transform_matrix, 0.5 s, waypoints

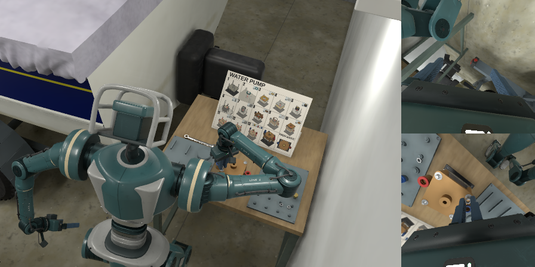R 340 -257 940, 0 0 -100, -70 71 0, 12. L 82 390 557, 61 -46 -64, 18 87 -46, 110. Base. Camera -761 -391 2283, 67 15 -72, 27 -96 6
right matrix: -0.710 -0.704 0.003 0.340 -0.704 0.710 -0.001 -0.257 -0.001 -0.003 -1.000 0.940; gripper: 0.012
left matrix: -0.772 0.176 0.611 0.082 -0.166 0.872 -0.460 0.390 -0.614 -0.457 -0.644 0.557; gripper: 0.110
base: 0.000 0.000 0.000

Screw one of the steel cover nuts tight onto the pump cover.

right matrix: -0.710 -0.704 0.002 0.339 -0.704 0.710 -0.001 -0.256 -0.001 -0.003 -1.000 0.930; gripper: 0.007
